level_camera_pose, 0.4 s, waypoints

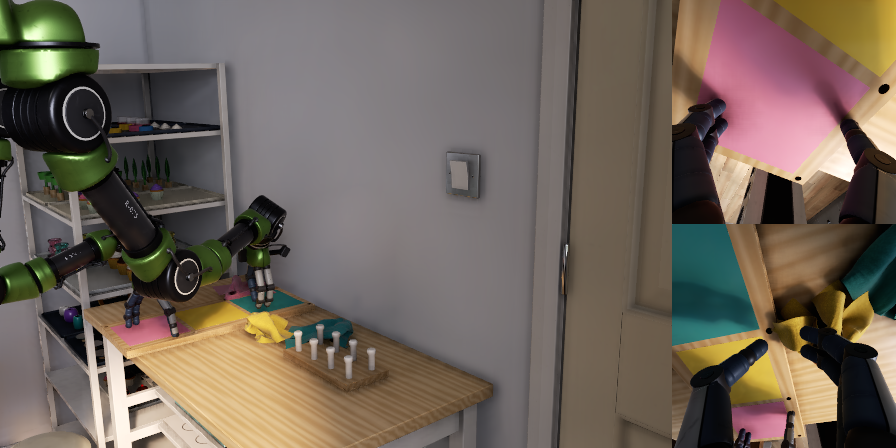R -207 529 1581, -1 100 0, 48 0 -88, 35, tips 0 -27 145, 12 25 147, -12 26 147. L -459 572 1520, -1 100 1, 86 1 -52, 126, tips 0 73 144, 12 -70 145, -12 -71 145. Base. Camera 1383, -1 21 98, 100 3 0
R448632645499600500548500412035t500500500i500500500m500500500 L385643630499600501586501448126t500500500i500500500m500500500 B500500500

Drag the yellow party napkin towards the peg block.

R448634646499600500548500412036t500499500i500501500m500501500 L385647630500600500586500448111t500495502i500502501m500504502
